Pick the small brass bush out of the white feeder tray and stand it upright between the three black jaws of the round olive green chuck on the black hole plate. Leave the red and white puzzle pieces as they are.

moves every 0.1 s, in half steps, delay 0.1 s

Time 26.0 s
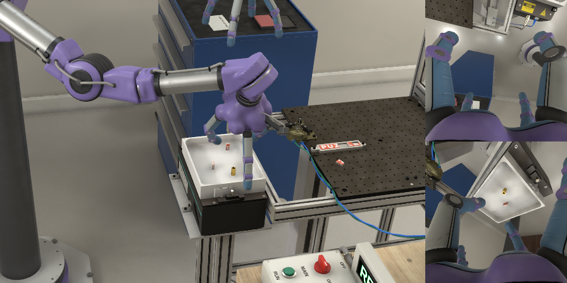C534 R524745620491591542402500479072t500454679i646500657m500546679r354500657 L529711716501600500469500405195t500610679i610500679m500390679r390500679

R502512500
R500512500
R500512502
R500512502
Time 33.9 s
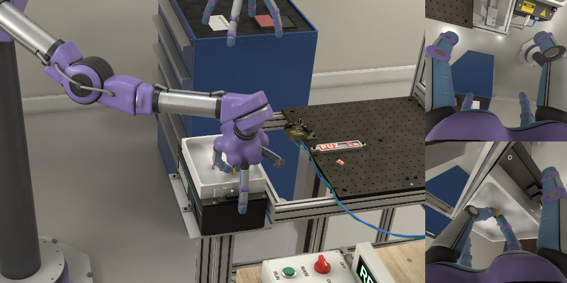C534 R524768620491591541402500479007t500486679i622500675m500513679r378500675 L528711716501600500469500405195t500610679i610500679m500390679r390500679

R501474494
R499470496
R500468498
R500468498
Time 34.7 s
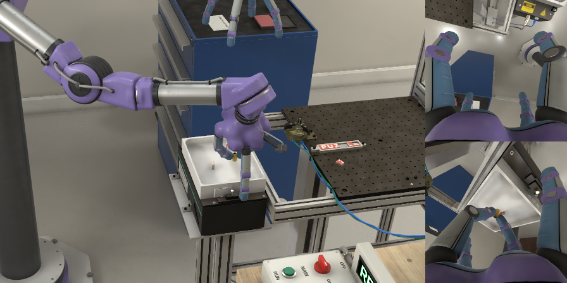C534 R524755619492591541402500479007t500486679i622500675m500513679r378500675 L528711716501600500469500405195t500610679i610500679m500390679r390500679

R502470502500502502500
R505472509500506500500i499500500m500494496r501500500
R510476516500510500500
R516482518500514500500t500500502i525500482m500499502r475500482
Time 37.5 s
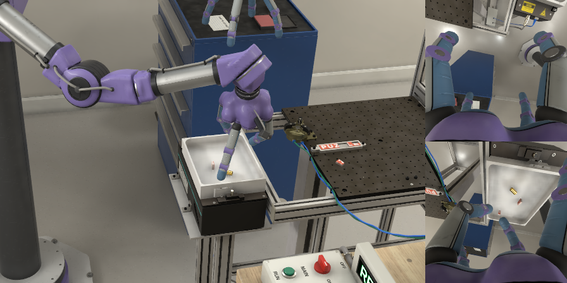C534 R529748625503594533410488543028t500476679i646500657m500524678r354500658 L529711716501600500469500405195t500610679i610500679m500390679r390500679

R494510499492530511500
R494508499492530511500
R494510497492532511500
R495510495493534509500
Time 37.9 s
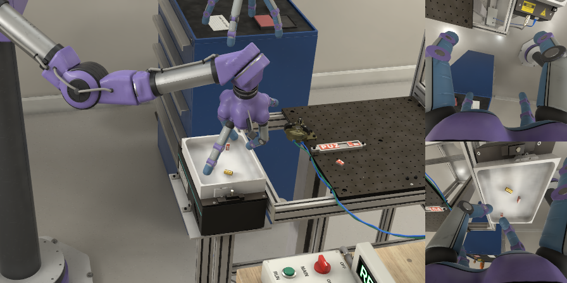C534 R528750625503596527423485562028t500476679i646500657m500524678r354500658 L529711716501600500469500405195t500610679i610500679m500390679r390500679

R495510495493534509500
R495512495492532511500
R494512497492532511500
R494514499492534511500
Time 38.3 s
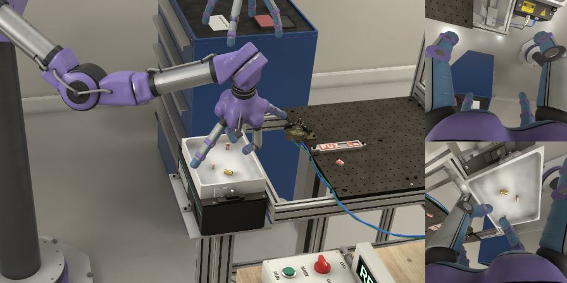C534 R527753624502598521442484580028t500476679i646500657m500524678r354500658 L529711716501600500469500405195t500610679i610500679m500390679r390500679

R494514499492534511500
R494514497492534511500
R497514495492532511500
R494516497492532511500
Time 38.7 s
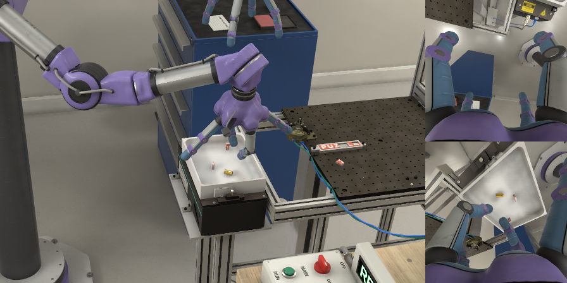C534 R526755623499599516466485593028t500476679i646500657m500524678r354500658 L529711716501600500469500405195t500610679i610500679m500390679r390500679

R494516499492530511500
R494516497493530509500
R497516495493530509500
R497518495493528509500
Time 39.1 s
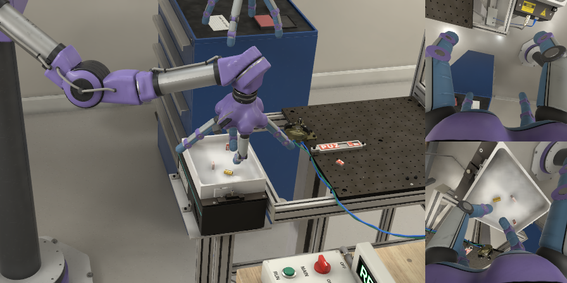C534 R525759622494599511489488599028t500476679i646500657m500524678r354500658 L529711716501600500469500405195t500610679i610500679m500390679r390500679

R498516498495526509500
R498516498495526507500
R498516498495524507500
R496516499495522507500
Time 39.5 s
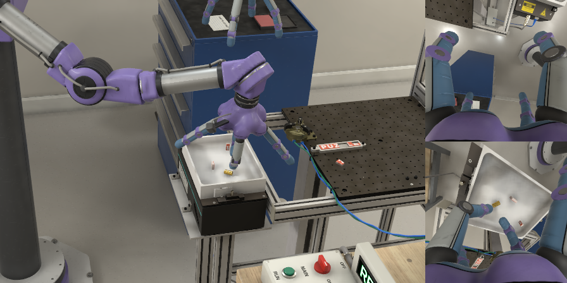C534 R524763621490599509510492599028t500476679i646500657m500524678r354500658 L529711716501600500469500405195t500610679i610500679m500390679r390500679

R496514499495520505500
R496514497495520505500
R497512495495518505500
R498510498495514505500
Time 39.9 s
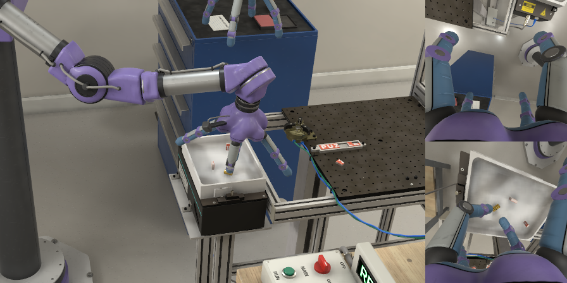C534 R523766621486599507525496597028t500476679i646500657m500524678r354500658 L528711716501600500469500405195t500610679i610500679m500390679r390500679

R498508498497512504500
R500508498498510502500
R500506498498506502500
R500504500500504502500
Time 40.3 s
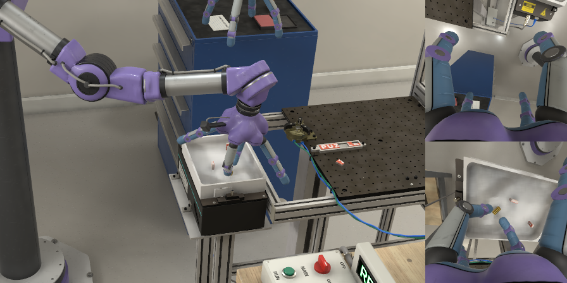C534 R523768620485599506533499594028t500476679i646500657m500524678r354500658 L529711716501600500469500405195t500610679i610500679m500390679r390500679

hold
hold
hold
R498502500
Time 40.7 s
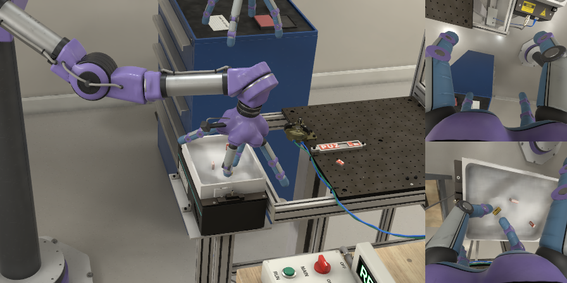C534 R523768620484598507534499594028t500476679i646500657m500524678r354500658 L529711716501600500469500405195t500610679i610500679m500390679r390500679

R498504500
R500506500
R502506500
R502508500
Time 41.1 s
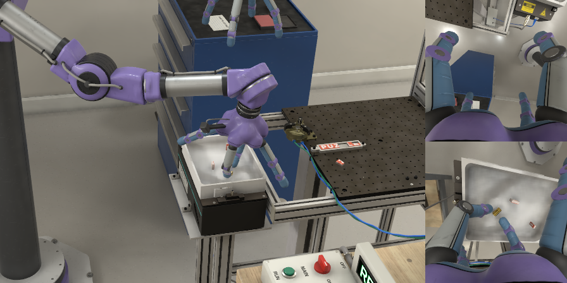C534 R523769620484598506534499594028t500476679i646500657m500524678r354500658 L529711716501600500469500405195t500610679i610500679m500390679r390500679

R500508502
R500508502
R500508500
R500506500
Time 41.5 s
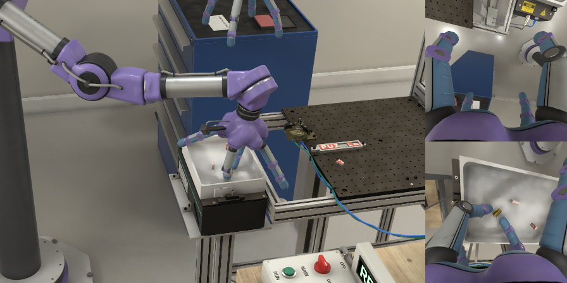C534 R523771620484598506534499594028t500476678i646500657m500524678r354500658 L529711716501600500469500405195t500610679i610500679m500390679r390500679

R500504500
Rt500504500m500496500
hold
Rt500504500m500496500
Rt500504500m500496500
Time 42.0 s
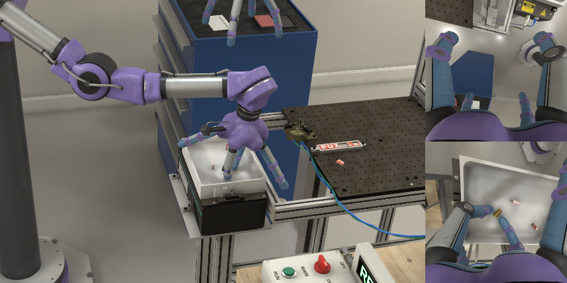C534 R523771620484598506534500594021t500480678i646500657m500521678r354500658 L528711716501600500469500405195t500610679i610500679m500390679r390500679

R498504500t500504500m500496500
Rt500504500m500496500
Rt500504500m500496500
Rt500504501m500496501
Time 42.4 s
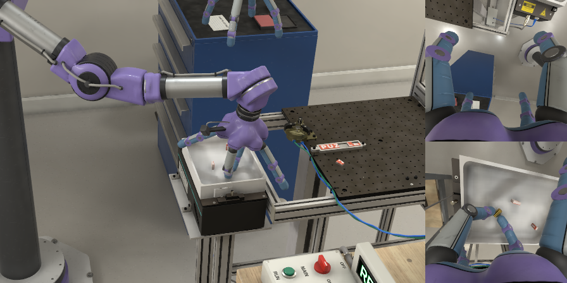C534 R523771620484599506534499594012t500485678i646500657m500516678r354500658 L528711716501600500469500405195t500610679i610500679m500390679r390500679

Rt500504501m500496501
Rm500495500
Rt500502499i499500501m500497498r501500500
Rt500502498i497500503m500496497r503500503
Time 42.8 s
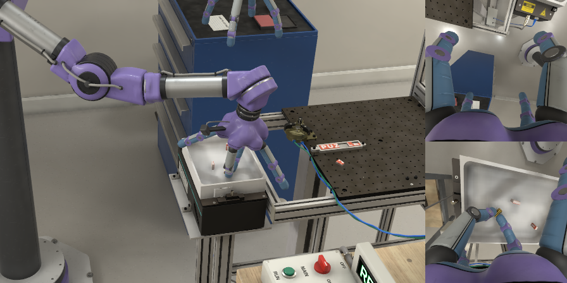C534 R523770620484599506534499594005t500488680i646500657m500513680r354500658 L528711716501600500469500405195t500610679i610500679m500390679r390500679

Ri495500504r506500505
Ri495500504m500497498r508500506
Ri496500503r504500503
Ri495500504
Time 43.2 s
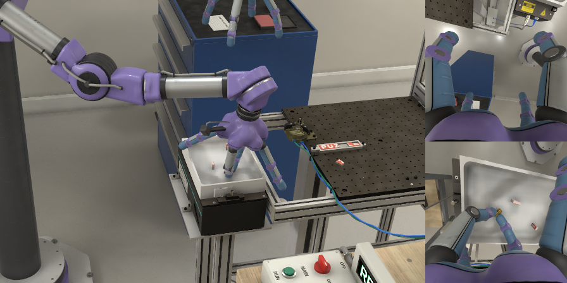C534 R523771620484599506534499594005t500488679i641500662m500513679r365500666 L528711716501600500469500405195t500610679i610500679m500390679r390500679

Ri494500504r495500496
hold
hold
hold
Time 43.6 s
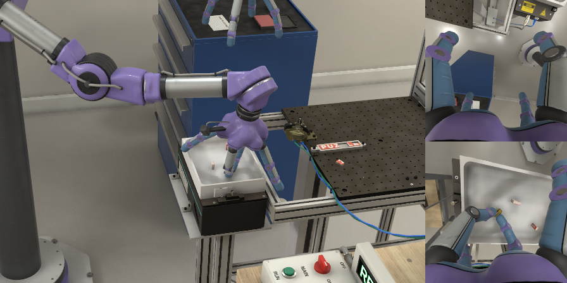C534 R523771620484599506534500594005t500488679i634500666m500513679r364500666 L528711716501600500469500405195t500610679i610500679m500390679r390500679

hold
R500502502
R500500502
R498498502
R498498500
R500496500
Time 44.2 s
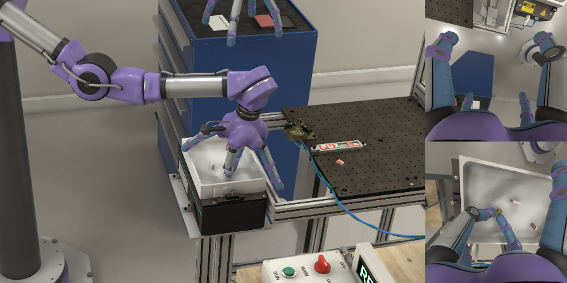C534 R522770621484598506534499594005t500488679i634500666m500513679r364500666 L528711716501600500469500405195t500610679i610500679m500390679r390500679

Rt500502499
R500496500m499497499
R500498498
hold
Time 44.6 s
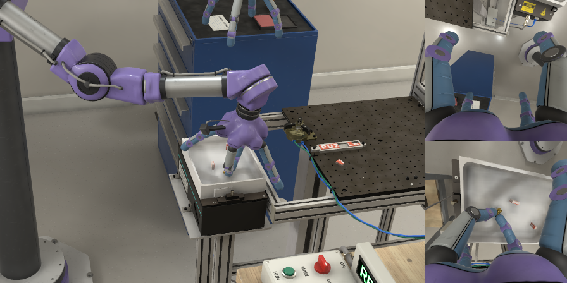C534 R522770620484598506534499594002t500489678i634500666m500511678r364500666 L529711716501600500469500405195t500610679i610500679m500390679r390500679

Rm500498499
hold
Rt500501499
hold
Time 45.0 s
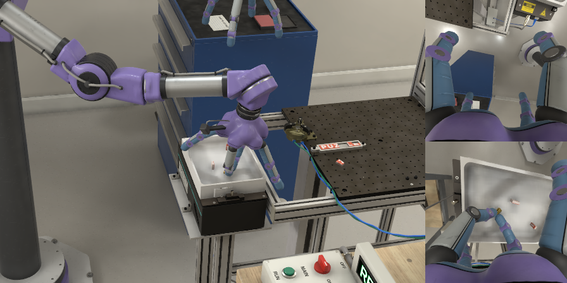C534 R523770620484598507534499594001t500490678i634500666m500510677r364500666 L529711716501600500469500405195t500610679i610500679m500390679r390500679

hold
hold
hold
hold
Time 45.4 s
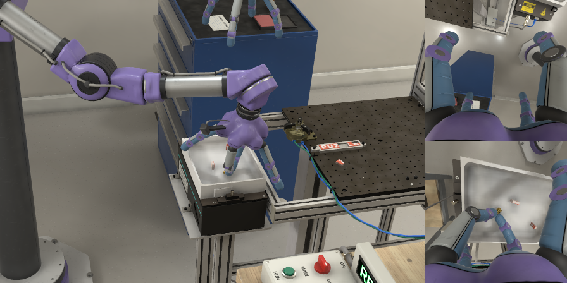C534 R523770620484598507534499594000t500490677i634500666m500510677r364500666 L529711716501600500469500405195t500610679i610500679m500390679r390500679

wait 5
Rr497500498
Rm500499500r499500499
Rt500499500m500501500r501500500
Rt500496500m500504500r501500501
Rt500494500m500506500r503500502
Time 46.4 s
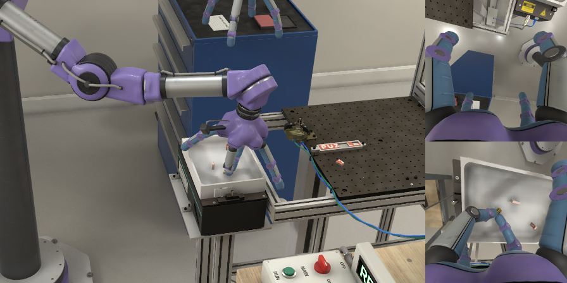C534 R523770620484598507534499594002t500489677i634500666m500510677r364500666 L529711716501600500469500405195t500610679i610500679m500390679r390500679

Rt500494501i506500496m500507501r495500496
Rt500496501i509500494r493500494
Rt500497501i509500493m500504501r489500491
Rm500502501
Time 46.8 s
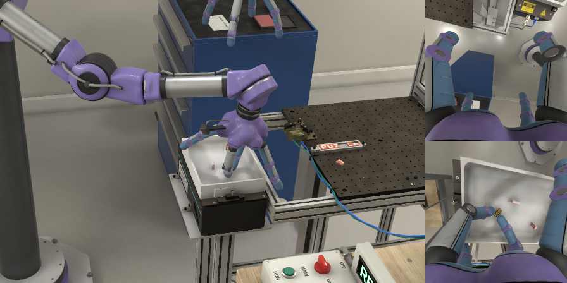C534 R523770620484598507534499594014t500483678i642500661m500517678r363500665 L529711716501600500469500405195t500610679i610500679m500390679r390500679

Ri503500497r492500493
Rr495500496
R498502502r495500496
hold
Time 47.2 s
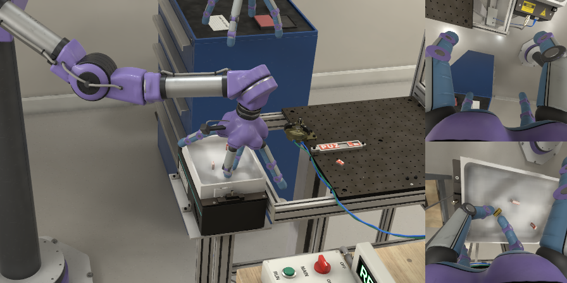C534 R523770620484598507534499594018t500481678i645500658m500519679r356500659 L529711716501600500469500405195t500610679i610500679m500390679r390500679

R498504502
Rr498500498
R498504502
R498504502
